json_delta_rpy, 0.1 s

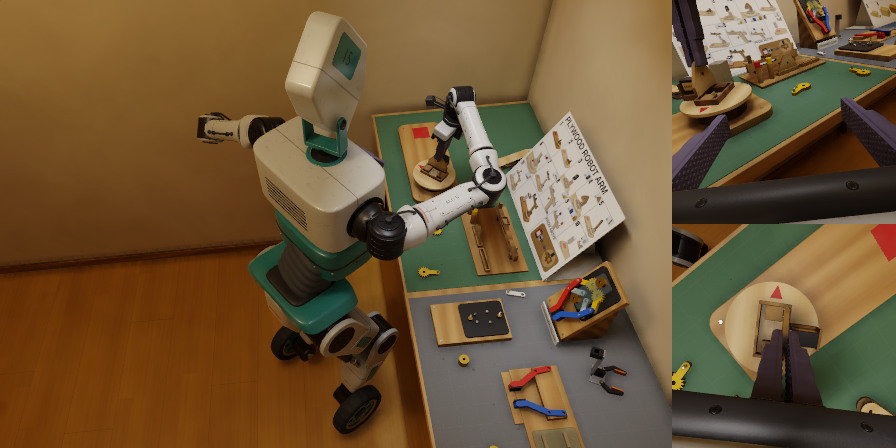R 519 12 124, -3 18 -98, 99 17 1, 5. L 323 121 80, 33 -93 -18, -94 -33 0, 128. Base. Camera -522 -830 1407, 37 51 -77, 77 -64 -5

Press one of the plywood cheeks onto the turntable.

{"right": {"position": {"x": -0.7, "y": 0.4, "z": -1.6}, "grip": 0.00}}
